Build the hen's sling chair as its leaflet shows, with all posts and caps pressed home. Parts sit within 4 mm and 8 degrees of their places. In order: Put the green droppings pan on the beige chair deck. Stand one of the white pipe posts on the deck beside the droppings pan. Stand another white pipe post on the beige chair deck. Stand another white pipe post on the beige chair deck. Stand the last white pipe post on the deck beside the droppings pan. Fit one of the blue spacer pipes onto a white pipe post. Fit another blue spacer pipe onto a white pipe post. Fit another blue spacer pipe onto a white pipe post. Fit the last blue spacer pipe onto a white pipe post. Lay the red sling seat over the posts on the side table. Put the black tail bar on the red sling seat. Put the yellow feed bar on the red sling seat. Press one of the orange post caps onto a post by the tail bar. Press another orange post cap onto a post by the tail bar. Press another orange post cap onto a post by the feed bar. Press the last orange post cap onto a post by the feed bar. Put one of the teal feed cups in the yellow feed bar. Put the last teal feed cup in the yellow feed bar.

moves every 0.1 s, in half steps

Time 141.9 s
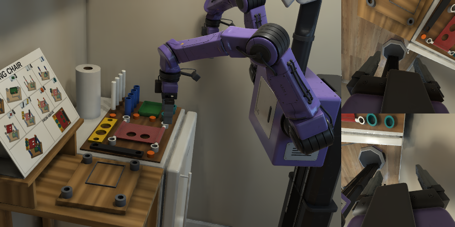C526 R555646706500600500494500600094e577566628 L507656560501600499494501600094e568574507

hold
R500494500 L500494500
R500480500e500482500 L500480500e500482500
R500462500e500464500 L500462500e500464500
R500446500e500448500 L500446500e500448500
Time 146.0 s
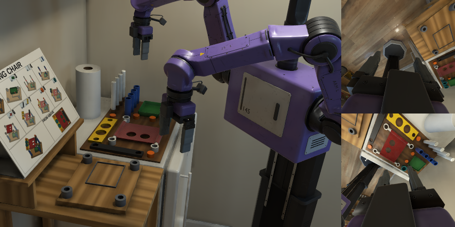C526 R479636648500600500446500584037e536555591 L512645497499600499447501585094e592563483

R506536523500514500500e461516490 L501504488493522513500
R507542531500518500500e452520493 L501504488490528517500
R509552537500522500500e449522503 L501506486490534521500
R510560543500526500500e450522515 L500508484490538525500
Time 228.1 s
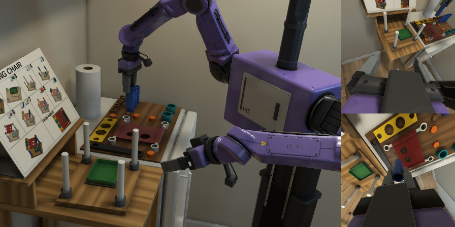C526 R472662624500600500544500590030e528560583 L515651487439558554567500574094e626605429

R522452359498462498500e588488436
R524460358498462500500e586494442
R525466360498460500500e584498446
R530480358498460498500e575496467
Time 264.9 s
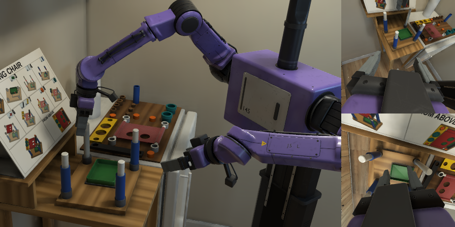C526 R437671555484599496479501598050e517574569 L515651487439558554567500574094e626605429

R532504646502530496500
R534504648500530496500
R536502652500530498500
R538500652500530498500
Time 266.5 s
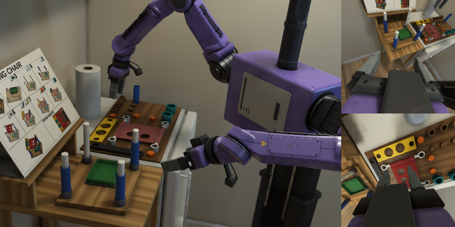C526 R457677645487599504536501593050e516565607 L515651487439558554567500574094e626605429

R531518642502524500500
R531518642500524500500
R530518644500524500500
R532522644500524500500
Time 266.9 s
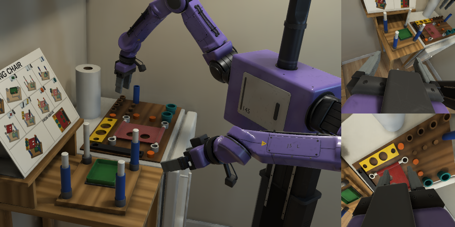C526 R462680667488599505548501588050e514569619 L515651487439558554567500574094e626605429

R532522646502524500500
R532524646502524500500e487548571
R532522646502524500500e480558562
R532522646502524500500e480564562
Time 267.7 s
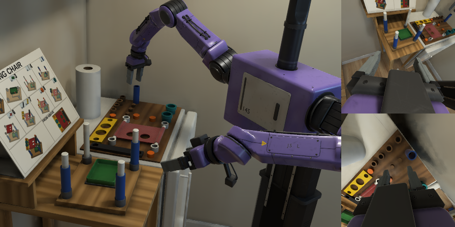C526 R471687711490599508568501573050e510587641 L515651487439558554567500574094e626605429

R521530598502516500500
R515538572502512502500
R510548545
R504554524
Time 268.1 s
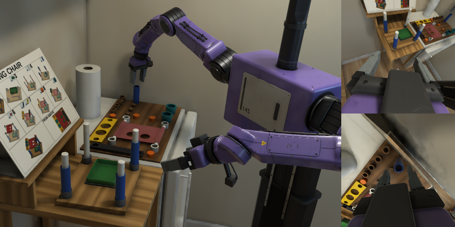C526 R474693722490599509573501568050e511598649 L515651487439558554567500574094e626605429

R499556512500502500500
R498556504
R498546502
R498536500
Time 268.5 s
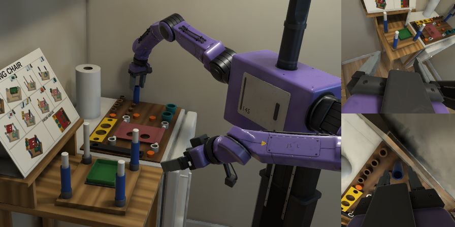C526 R474702723491599509573500568050e511604652 L515651487439558554567500574094e626605429

R500522498
hold
hold
hold
hold
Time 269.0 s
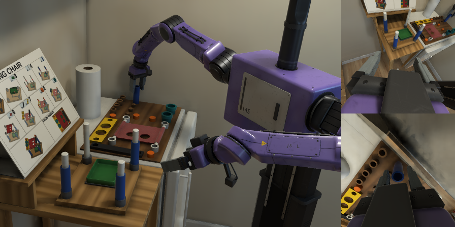C526 R474704723491599509573500568050e511606653 L515651487439558554567500574094e626605429

R496498498500500500488
R494498495
hold
hold
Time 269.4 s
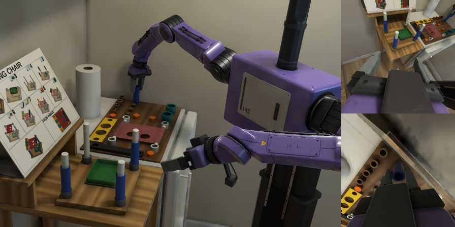C526 R473704723491599509573500568038e511606653 L515651487439558554567500574094e626605429

hold
hold
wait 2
R500500500500500500462
hold
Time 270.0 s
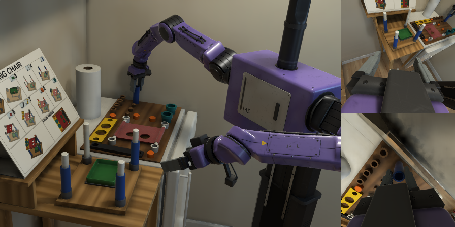C526 R473704723491599509573500568030e510606653 L515651487439558554567500574094e626605429

hold
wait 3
R500492498
R500482498
R498462496
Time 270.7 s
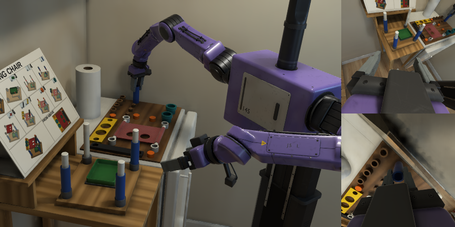C526 R473702723491599509573500568029e510605652 L515651487439558554567500574094e626605429

R497440494
R496416484500498502500
R491402467500494502500
R486406438500488500500
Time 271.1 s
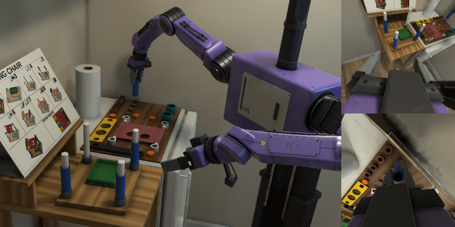C526 R472690720490599510572501569029e510597649 L515651487439558554567500574094e626605429

R481418408500482498500
R475434383500478498500
R472444371500476498500
R473450365498474500500
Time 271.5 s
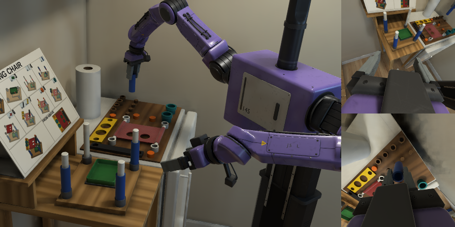C526 R468680703489599509564500577029e510583637 L515651487439558554567500574094e626605429

R471454363498474500500
R471456361498472500500
R469458362498472498500
R469460362498472498500
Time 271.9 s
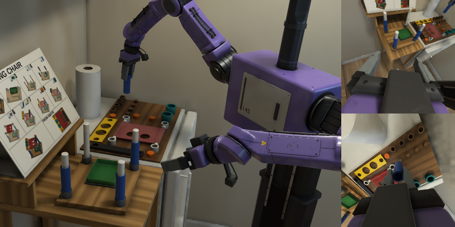C526 R463673682488599507553500585029e512573624 L515651487439558554567500574094e626605429

R467460360500474498500e517460411
R467458358500474498500e519462407
R468456356500474500500e523466408
R468456356498472500500
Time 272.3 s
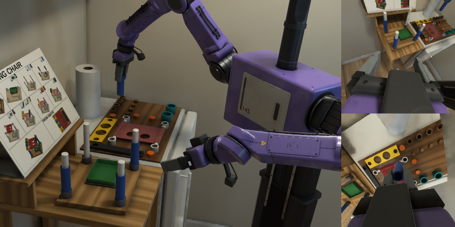C526 R458666661487599506541500591029e515566609 L515651487439558554567500574094e626605429

R467456358498472500500
R467458358498472500500
R465460360498474498500
R463462360500474498500
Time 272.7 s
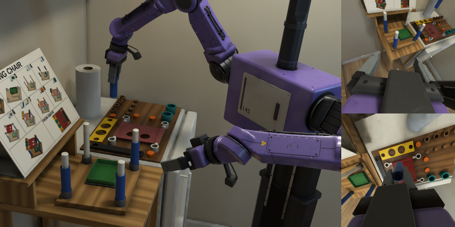C526 R453660639487599504527500596029e520562598 L515651487439558554567500574094e626605429

R461464360500472498500
R461468360500472500500
R461472360498472500500e515502445
R463480358498472500500e511508447
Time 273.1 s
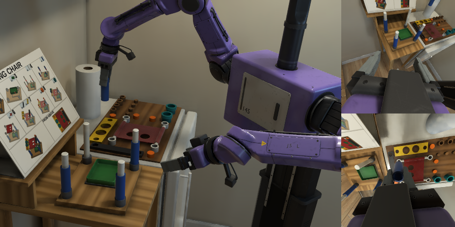C526 R447655618487599502513500599029e523562588 L515651487439558554567500574094e626605429

R463486358498472500500e507512448
R463494358498472500500
R463498360498474500500
R469502366498476500500
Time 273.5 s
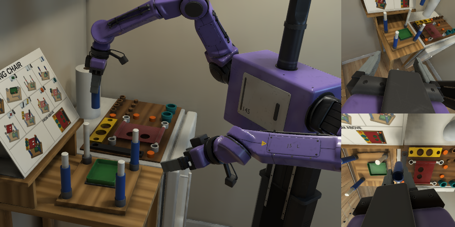C526 R441654596487599500499500600029e524564580 L515651487439558554567500574094e626605429

R474502377500478500500
R480504396500480500500
R482504416500484502500
R487510443
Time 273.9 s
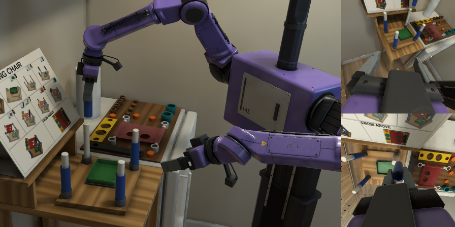C526 R438654580487599499488500599029e523567575 L515651486439558554567500574094e626605429

R491518465498494500500
R496520484
R499522494
hold
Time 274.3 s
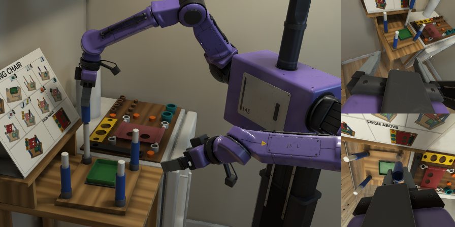C526 R437657577487599498486501599029e521568574 L515651487439558554567500574094e626605429

hold
hold
R500500500
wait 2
R500502500
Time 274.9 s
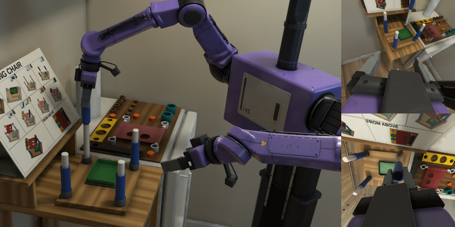C526 R437658577487599498486501599029e521569574 L515651487439558554567500574094e626605429

R500504500
R500508500
R500510500
R500512500
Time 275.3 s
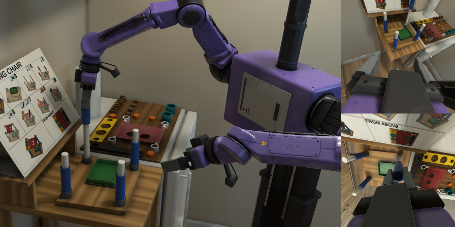C526 R437659577487599498486501599029e520569574 L515651487439558554567500574094e626605429

R500512498
R500512498
R500510500
hold
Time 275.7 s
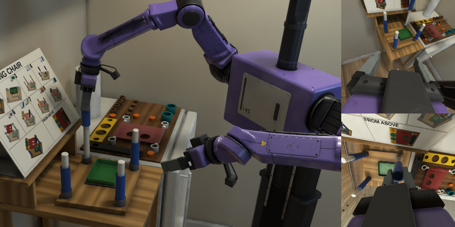C526 R437661576487599498486501599029e520570574 L515651487439558554567500574094e626605429

hold
hold
R500500500
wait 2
R500502500
R500506500
R500514500e497506490
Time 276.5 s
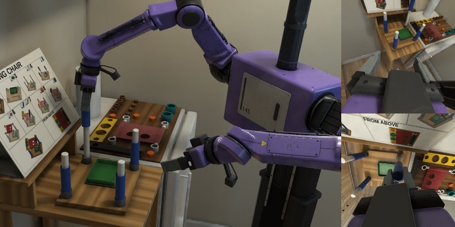C526 R437661576487599498486501599029e519570574 L515651487439558554567500574094e626605429

R502522500
R502532500
R502540500
R502550502
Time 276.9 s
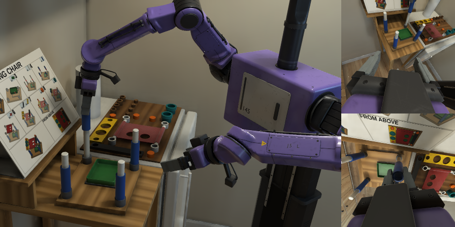C526 R437666576487599498486501599029e518571572 L515651487439558554567500574094e626605429

R502554502
R502558502
R504558498
R502558498
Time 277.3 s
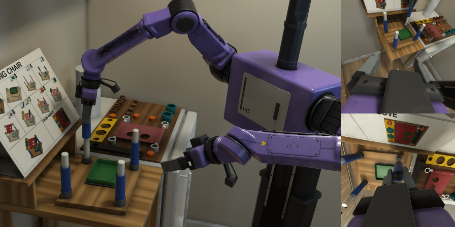C526 R437674577487599498486501599029e515574572 L515651487439558554567500574094e626605429

R500558498
R498556500
R500556502
R500554500
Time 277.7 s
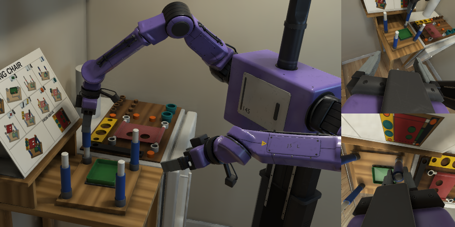C526 R437683576487599498486501599029e511578572 L515651487439558554567500574094e626605429

R502552500
R502546500
R502538500
R500528500
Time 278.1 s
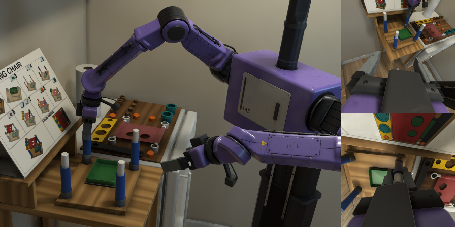C526 R437691576487599498486501599029e508582572 L515651487439558554567500574094e626605429

R500520500
hold
hold
hold
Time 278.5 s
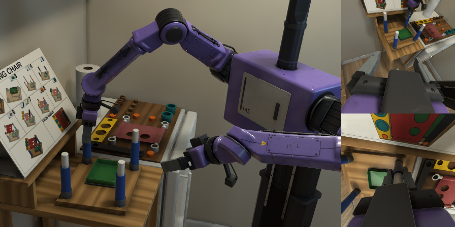C526 R437694576487599498486501599029e507583572 L515651487439558554567500574094e626605429

hold
R500500500500500500521
hold
hold
hold
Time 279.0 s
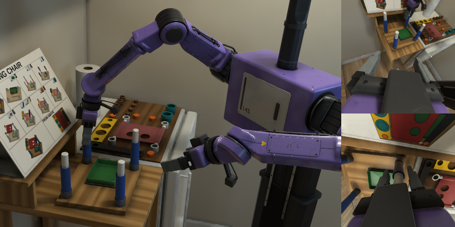C526 R437694576487599498486501599050e507583572 L515651487439558554567500574094e626605429

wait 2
R500492500
R500484500
R500464502e517484494
R500444502
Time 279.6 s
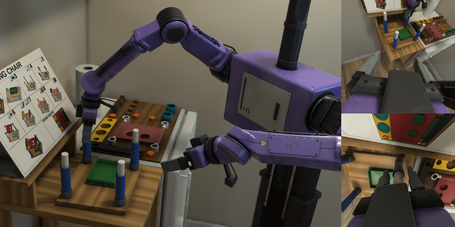C526 R437691577487599498486501599050e508582572 L515651487439558554567500574094e626605429

R500420500
R502402500500502500500
R511402513500510500500
R519414528500520498500
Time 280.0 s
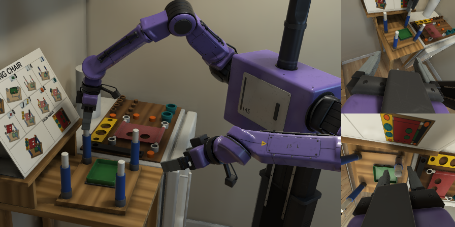C526 R438677577487599498489501599050e513576572 L515651487439558554567500574094e626605429

R528446545501532494500
R531474555501542492500
R534496562501548492500
R536506564501550492500
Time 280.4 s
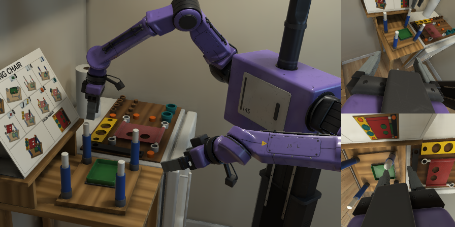C526 R442672586490599500510501599050e517572572 L515651487439558554567500574094e626605429

R538508566499550494500e506496501
R540508566499550494500
R540510566499550494500
R540514564499550494500
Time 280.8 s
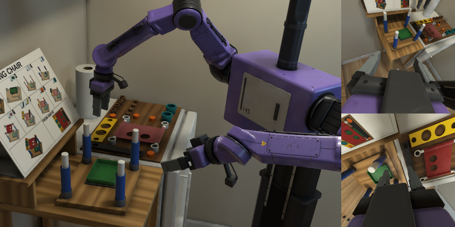C526 R449673596493600502536501593050e518571573 L515651487439558554567500574094e626605429

R541520558499550494500
R543526556498550496500
R543530550498550496500
R544534548498550498500
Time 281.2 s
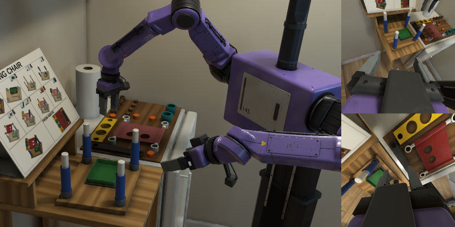C526 R455677604496600502560500580050e517571574 L515651487439558554567500574094e626605429

R544538546498550498500
R542542548500550498500
R542542548500550498500e482514504
R540542548500550498500e479514506
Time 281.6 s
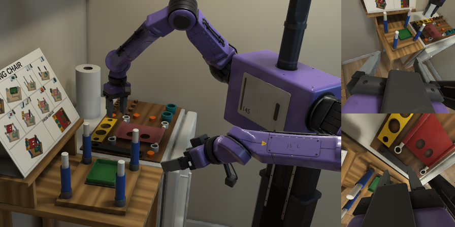C526 R462684612498600502579500561050e515572576 L515651487439558554567500574094e626605429

R542540546498550500500e479514510
R540538544498552500500e478512516
R542540544498550500500
R542540544498550500500
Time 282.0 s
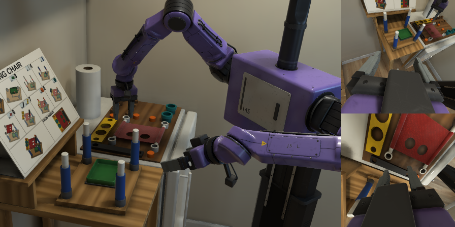C526 R468690618499600502593500538050e512574578 L515651487439558554567500574094e626605429

R544542546498550500500
R544542546498550500500
R544542548498552500500
R544540548498550500500
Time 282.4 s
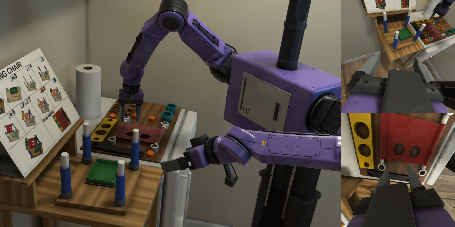C526 R475696626499600500599501511050e508576583 L515651487439558554567500574094e626605429

R540538544500548500500
R536536540500542500500
R529538533500536500500e475522530
R523542528498530500500
